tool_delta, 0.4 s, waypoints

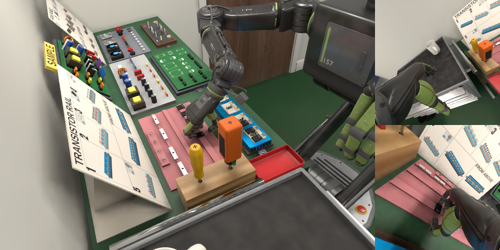R -14 620 622, 0 100 0, -92 0 -40, 24, tips 17 19 107, 16 73 108, 6 44 69, -10 41 61, -21 39 56. L 244 307 293, 0 100 0, 87 0 49, 96, tips 15 12 123, 21 -106 124, 4 -106 125, -13 -107 122, -28 -104 102. Base. Camera 1431, -7 68 73, 100 10 0

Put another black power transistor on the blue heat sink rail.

R500499493500500500485t500503499i501496499m500500496r500501496l501501497 L500500500 B500500500
